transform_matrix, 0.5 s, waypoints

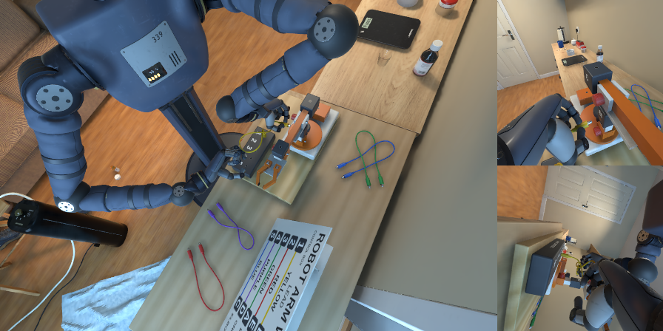R 344 35 116, 59 75 -29, -72 65 23, 11, tips 17 28 106, 18 65 107, 6 43 74, -10 40 66, -22 39 59. L 325 208 127, 45 17 -88, 36 -93 0, 0, tips 18 -35 106, 19 -55 108, 6 -45 62, -10 -44 55, -22 -42 51. Base. Camera 671 -63 869, -39 12 -91, 61 78 -16
right matrix: -0.366 -0.722 0.587 0.344 -0.074 0.652 0.755 0.035 -0.928 0.233 -0.292 0.116; gripper: 0.011; thumb: 0.017 0.028 0.106; index: 0.018 0.065 0.107; middle: 0.006 0.043 0.074; ring: -0.010 0.040 0.066; little: -0.022 0.039 0.059
left matrix: 0.819 0.356 0.450 0.325 0.311 -0.935 0.172 0.208 0.482 0.000 -0.876 0.127; gripper: 0.000; thumb: 0.018 -0.035 0.106; index: 0.019 -0.055 0.108; middle: 0.006 -0.045 0.062; ring: -0.010 -0.044 0.055; little: -0.022 -0.042 0.051
base: 0.000 0.000 0.000

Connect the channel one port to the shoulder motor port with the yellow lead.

right gripper: 0.012; little: -0.021 0.039 0.059
left matrix: 0.896 0.372 0.242 0.336 0.359 -0.928 0.098 0.212 0.261 -0.001 -0.965 0.127; thumb: 0.019 -0.042 0.103; index: 0.020 -0.047 0.103
